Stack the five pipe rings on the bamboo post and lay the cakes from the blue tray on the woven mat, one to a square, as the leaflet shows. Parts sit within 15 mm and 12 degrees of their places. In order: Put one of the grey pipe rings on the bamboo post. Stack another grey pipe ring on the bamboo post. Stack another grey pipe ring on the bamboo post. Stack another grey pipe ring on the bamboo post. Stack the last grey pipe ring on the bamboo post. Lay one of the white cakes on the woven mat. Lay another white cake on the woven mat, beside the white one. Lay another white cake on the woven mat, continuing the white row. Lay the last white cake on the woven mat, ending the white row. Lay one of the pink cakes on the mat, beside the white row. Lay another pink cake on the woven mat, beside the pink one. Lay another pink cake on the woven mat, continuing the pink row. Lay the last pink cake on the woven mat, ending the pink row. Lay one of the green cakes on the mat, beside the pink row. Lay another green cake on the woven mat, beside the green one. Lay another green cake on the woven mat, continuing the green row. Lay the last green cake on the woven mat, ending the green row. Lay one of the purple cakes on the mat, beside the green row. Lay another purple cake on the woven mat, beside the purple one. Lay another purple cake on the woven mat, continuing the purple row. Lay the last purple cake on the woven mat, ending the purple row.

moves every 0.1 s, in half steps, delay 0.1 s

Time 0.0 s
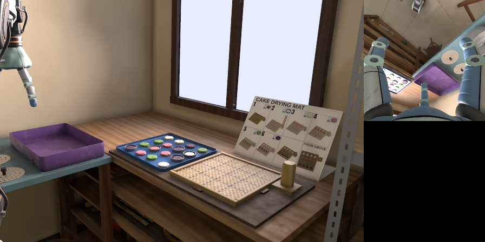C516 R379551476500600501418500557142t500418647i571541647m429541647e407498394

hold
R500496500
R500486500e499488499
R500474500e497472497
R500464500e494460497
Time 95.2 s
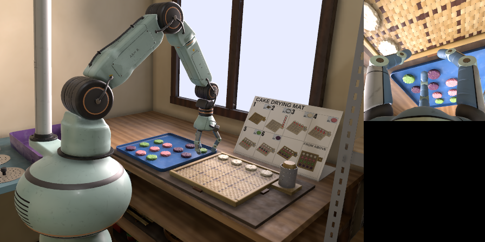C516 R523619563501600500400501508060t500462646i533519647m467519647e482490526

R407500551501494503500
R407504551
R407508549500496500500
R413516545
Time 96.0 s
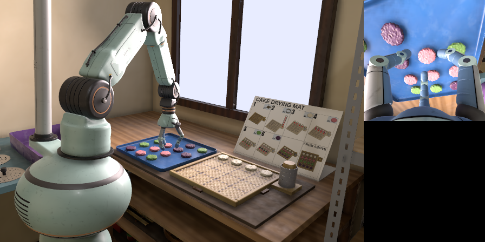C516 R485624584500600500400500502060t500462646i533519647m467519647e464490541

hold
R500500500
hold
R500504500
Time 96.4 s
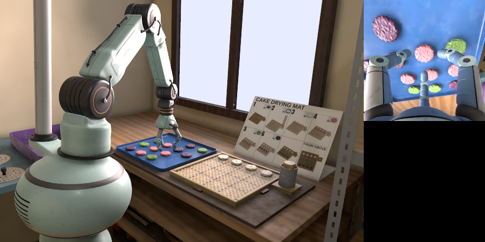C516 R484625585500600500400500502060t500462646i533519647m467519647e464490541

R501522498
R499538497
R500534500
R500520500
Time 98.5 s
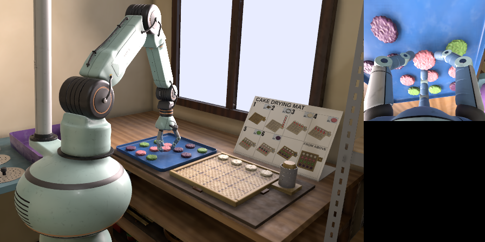C516 R484625584500600501400500502046t500469646i527516646m473515646e464491541

hold
hold
hold
R514498493498504499500
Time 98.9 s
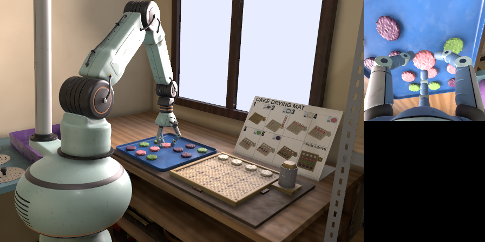C516 R484622584500600501400500502046t500469646i527516646m473515646e463488540

R530496484500508500500
R554496472500512500500i490493496
R576496459500518500500
R592496452500524500500
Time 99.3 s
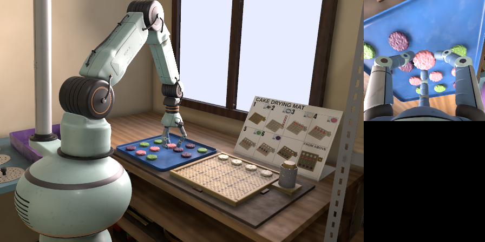C516 R493621580500600500400500510046t500469646i527516646m473515646e467488537

R598498448500526500500
R598500448498528499500
R597500450498528499500
R598502448501524498500
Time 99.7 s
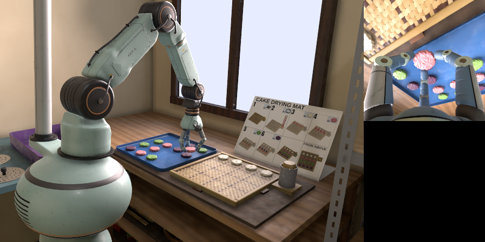C516 R514621568499600500405499530046t500469646i527516646m473515646e477490531

R595508449501520498500
R579522458498516499500
R557532471498510499500
R529532486501506498500
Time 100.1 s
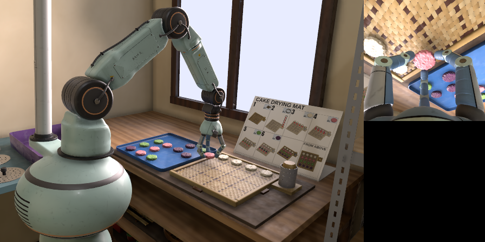C516 R533624558499600500410499543046t500469646i527516646m473515646e488495525

R509526495501502498500
R500518500
R497510501t500507498i492495497m508496497
R500504500t500502499i497498499m503499499
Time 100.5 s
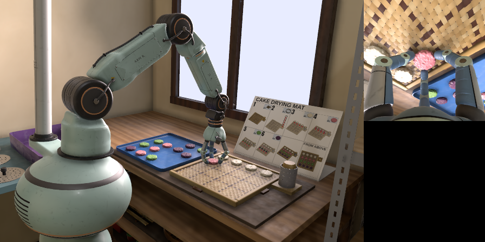C516 R535629557500600500410500544046t500469646i527516646m473515646e492499525

Rt500499500i501500500m499500500
R500500500t500497500i503501500m497501500
Rt500495500i504502500m496502500
Rt500494500i505503500m495503500
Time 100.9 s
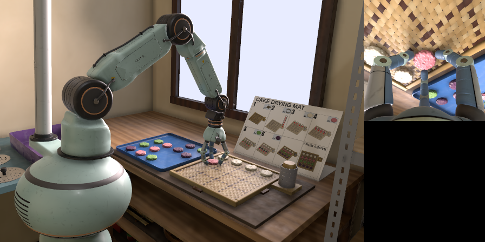C516 R535630557500600500410500544052t500466646i530517646m471517646e492499525

Ri503502500
Rt500498500
hold
hold
R500488500
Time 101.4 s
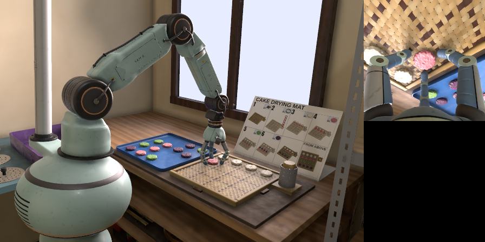C516 R535630557500600500410500544060t500462646i533519647m467519646e492499525

R497472503
R483458517
R466454536
R449466557
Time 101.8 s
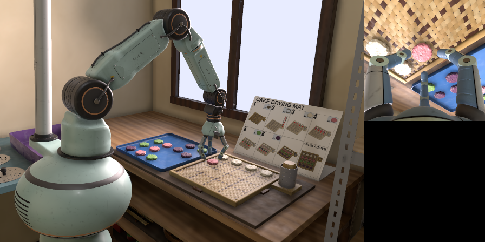C516 R531622561500600500410500544060t500462646i533519647m467519646e487494525

R437482572
R431494576
R431498576
R431500576
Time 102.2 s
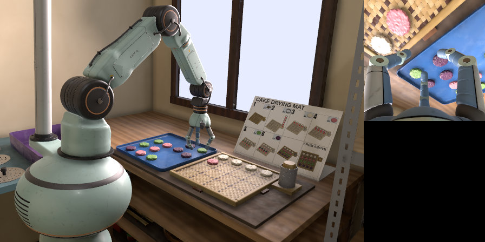C516 R517619577500600500410500544060t500462646i533519647m467519646e479493533

R431502576
R432502574
R431500576
R431504576
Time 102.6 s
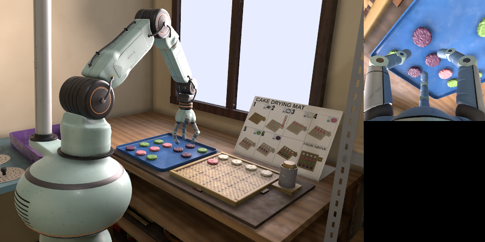C516 R504619592500600500410500544060t500462646i533519647m467519646e473495540

R432510574
R436516569
R444522560
R462522543
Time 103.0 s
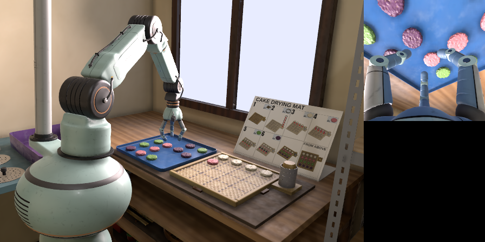C516 R488623609500600500410500544060t500462646i533519647m467519646e463502550

R480516524
R490510509
R497502501500500500500
R500500500
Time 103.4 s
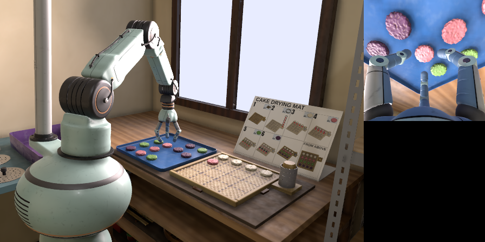C516 R485625613500600500410500544060t500462646i533519647m467519646e462504553

hold
R500504500
R500520500
R500538500
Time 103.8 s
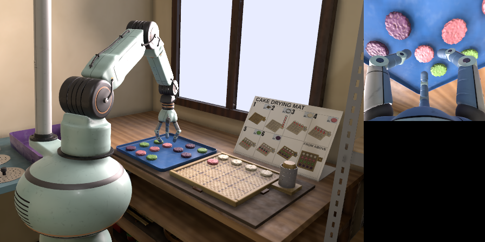C516 R485626613500600500410500544060t500462646i533519647m467519646e462505553

R500534500
R500522500
hold
hold
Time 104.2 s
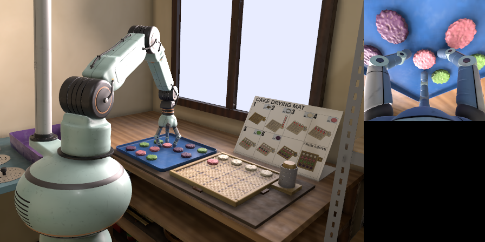C516 R485632613500600500410500544060t500462646i533519647m467519646e463509555

Rt500505500i495497500m505497500
Rt500511500i490494500m510494500
Rt500511500i490494500m510494500
Rt500512500i489494500m510494500
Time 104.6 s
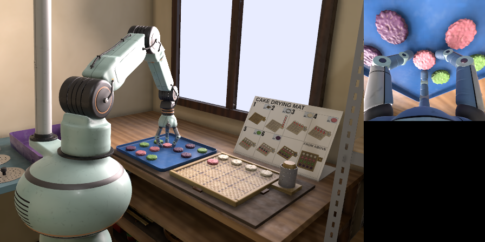C516 R485632613500600500410500544048t500468647i528516647m472516647e463509555

Rt500502499i497498499m502499499
R500502500t500505497i492496496m507496496
Rt500508496i488493494m511493495
hold
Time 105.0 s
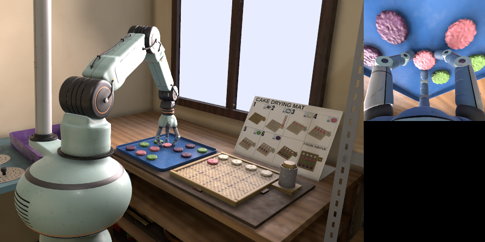C516 R485632613500600500410500544046t500469646i527516647m473515646e463509555

R500498500m511494496
R500484500i489493496
R500468500
R500456500
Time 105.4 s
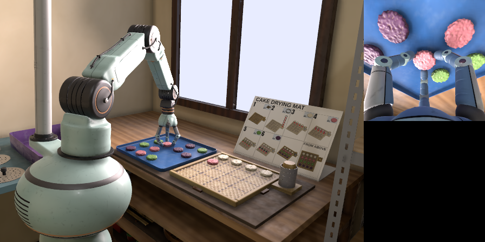C516 R485630613500600500410500544046t500469646i527515646m473515646e463508554

R500454500
R500470500
hold
hold
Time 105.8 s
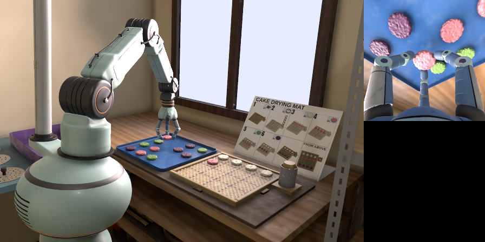C516 R485622613500600500410500544046t500469646i527515646m473515646e462503552

hold
R511498489
R522496477
R541496456
R557496438
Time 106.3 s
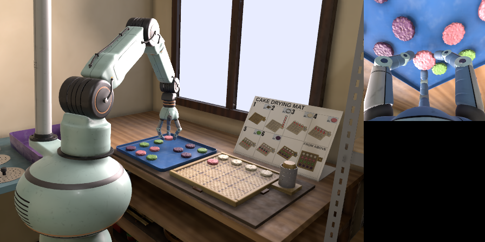C516 R487622610500600500410500544046t500469646i527515646m473515646e463502550

R568496426
R572496421
R573498419
R575498420t500509497i490492496m511495496
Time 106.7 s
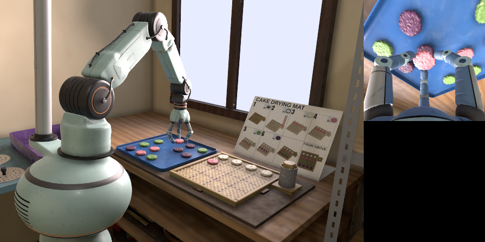C516 R503621593500600500410500544046t500469646i527515646m473515646e473496540

R575500418
R573500419
R573500419
R573500419
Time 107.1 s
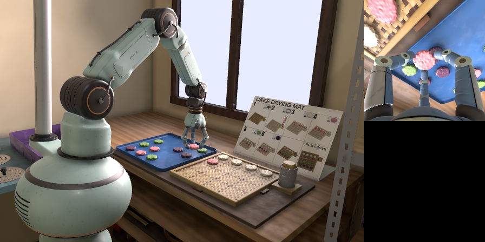C516 R518621577500600500410500544046t500469646i528515646m474516646e480494533

R575500420
R575500420
R574504422500500500500
R571508423
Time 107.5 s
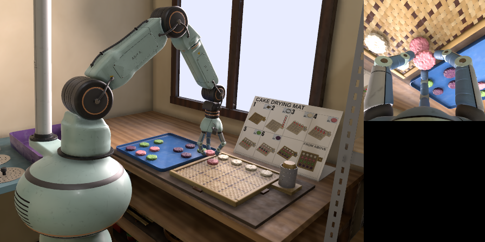C516 R536621557500600500410500544046t500469646i528515646m474516646e491495522

R557520437
R542532454
R522534477i489494496m509494497
R505526493
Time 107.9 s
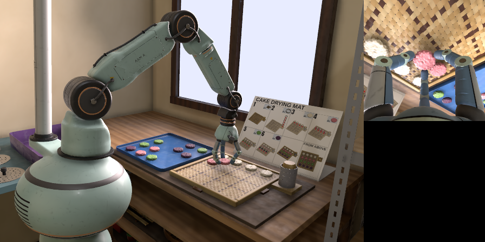C516 R547626544499600500410499544046t500469646i528515646m474516646e498500517

R500516500
R500510500t500507498i491495497m507495498
Rt500502499i497498499m503499499
Rt500499500i501500500m499501500
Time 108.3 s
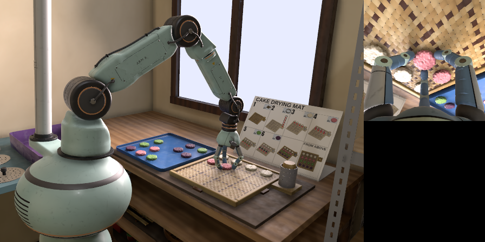C516 R548630544500600500410500544046t500469646i527515646m473515646e499501518

Rt500497500i503501500m498502500
Rt500495500i505502500m496502500
Rt500494500i505503500m495503500
Rt500496500i503502500m496502500
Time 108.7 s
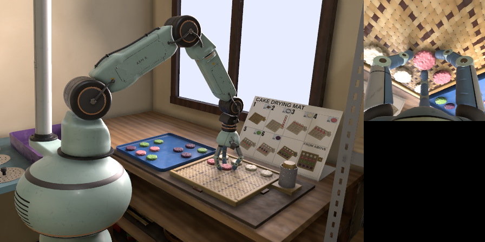C516 R548630544500600500410500544054t500465646i531517647m470517646e499501518

hold
hold
hold
R500486500
R495470502
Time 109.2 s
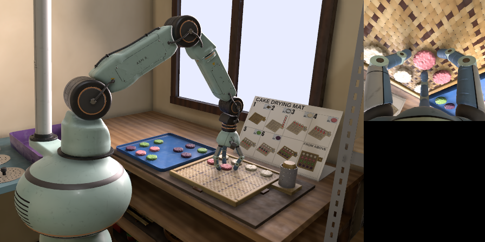C516 R548629544500600500410500544060t500462646i533518647m467519646e498500517

R474456518
R451452537
R430468552
R416486561
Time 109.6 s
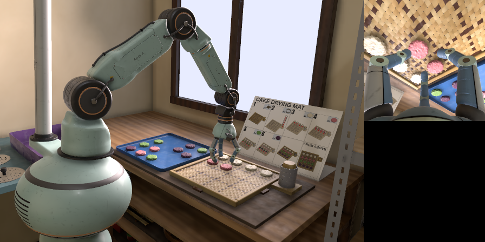C516 R542621548500600500410500544060t500462646i533518647m467519646e493494518

R410496565
R410498563
R410498563
R410498563
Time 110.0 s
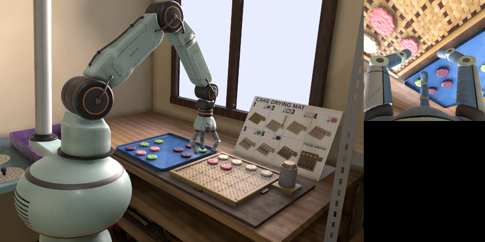C516 R523619562500600500410500544060t500462646i533518647m467519646e482489526

R410500563
R412500564
R410500563
R410502563
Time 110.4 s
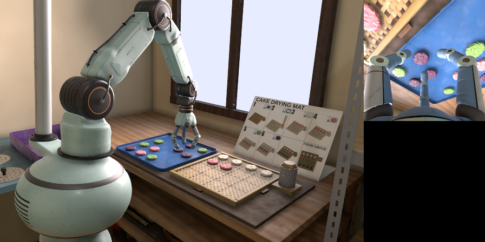C516 R501619578500600500410500544060t500462646i533518647m467519646e469488535

R408504565
R411508562500500500500
R416516559
R427522553
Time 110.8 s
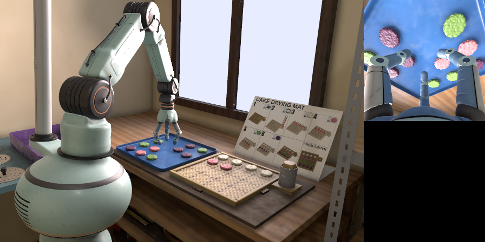C516 R483620590501600500410501544060t500462646i533518647m467519646e462489541

R449522538
R468518522
R486510509
hold
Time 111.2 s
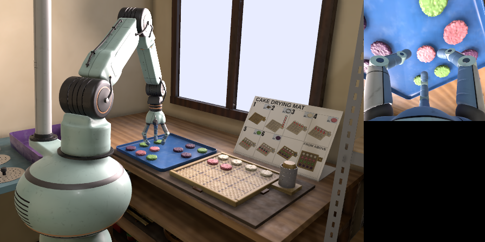C516 R470625599500600500410501544060t500462646i533518647m467519646e455494548

hold
hold
R500522500
R500540500
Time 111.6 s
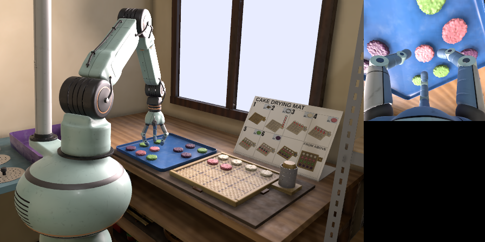C516 R470625599500600500410500544060t500462646i533518647m467519646e456495549

R501536498
R501520498
R500510500
hold
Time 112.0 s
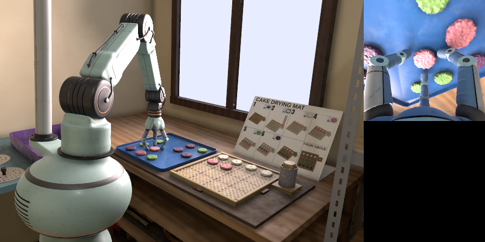C516 R470632599500600500410500544060t500462646i533518647m467519646e457499551

hold
Rt500506500i494497500m505497500
Rt500512500i489494500m510494500
Rt500512500m510494500
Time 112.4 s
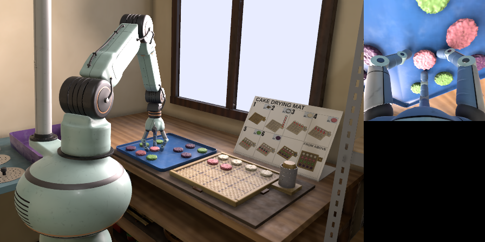C516 R470632599500600500410500544051t500467647i529516647m471517647e457499551

Rt500509500i492496500m510494500
Rt500502499i496497498m503498499
Rt500506497i491495496m507496497
Rt500509496i487492494m511494495
Rt500510496
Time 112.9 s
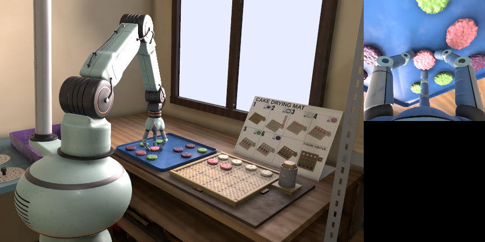C516 R470632599500600500410500544046t500469647i527516647m473516647e457499551

R500498500
R500484500
R500468500t500509497
R500456500
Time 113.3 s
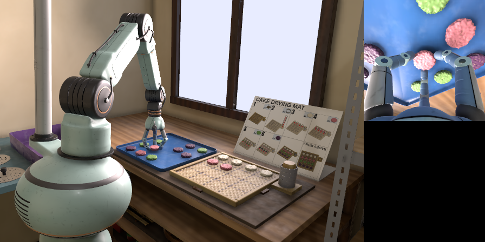C516 R470630599500600500410500544046t500469646i527516647m473515647e456498551

R500454500
R500470500
R500490500
hold
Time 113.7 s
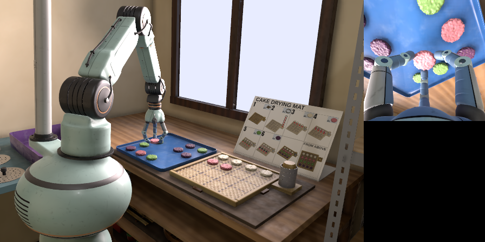C516 R470622599500600500410500544046t500469646i527516647m473515647e455492547

hold
R509498493
R524498482
R546496465i489492495
R565494450
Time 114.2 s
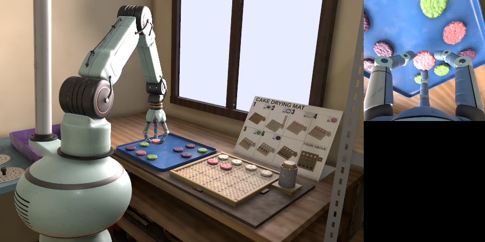C516 R473622597500600500410500544046t500469646i527516647m473515647e456492546

R577494442
R583498438
R583498436
R583498436
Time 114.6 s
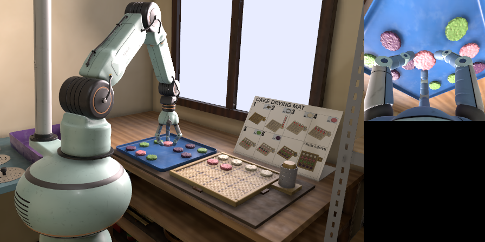C516 R491621583500600500410500544046t500469646i527516646m474515647e468489537

R585500437
R583500436
R584500434
R585500437
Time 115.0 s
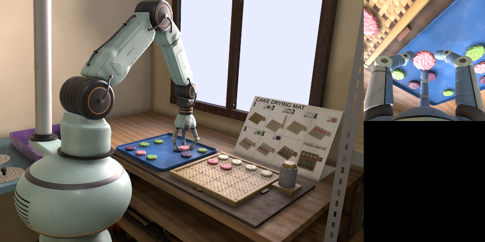C516 R507621571500600500410500544046t500469646i527516646m474515647e475488531

R584502439
R583502436
R583500436
R584498434
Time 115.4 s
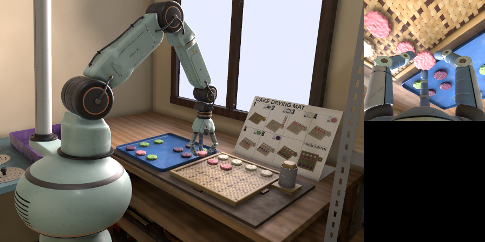C516 R528621555500600500410500544046t500469646i527516646m474515647e487491521

R583500436500500500500
R584502439
R583504436
R581510437
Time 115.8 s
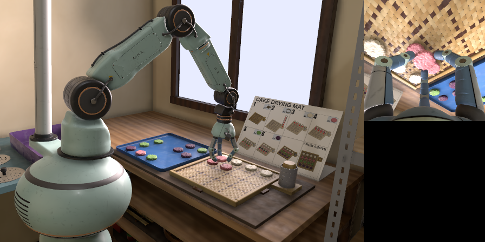C516 R547621541499600500410499544046t500469646i527516646m474515647e497495513

R565522450
R546532465
R524532484i489492496m511494495
R508526497
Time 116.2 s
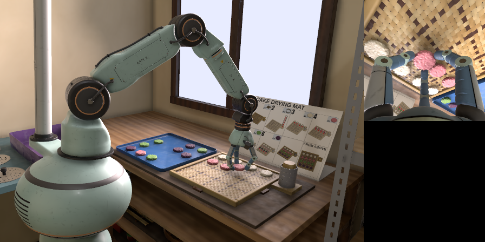C516 R559625531499600500410499544046t500469646i527516646m474515647e503501510

R500516500
R498510499t500507498i492494497m508495497
Rt500502499i497498499m503498499
Rt500499500i501501500m499501500
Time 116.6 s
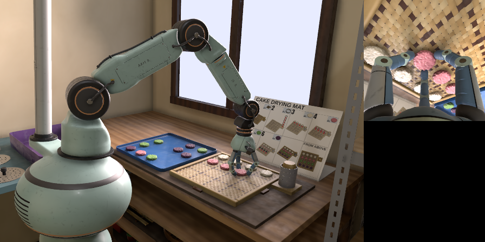C516 R560630531500600500410500544046t500469646i528515646m474515646e505504510

Rt500497500i502502500m497502500
Rt500495500i504503500m496503500
Rt500494500i505503500m494503500
Rt500496500i503502500m496502500
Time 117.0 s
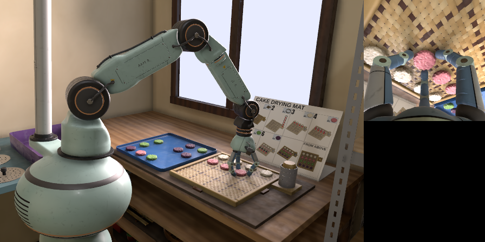C516 R560630531500600500410500544052t500466646i530517647m471517646e504504510

hold
hold
hold
R500486500
R497470503500502500500
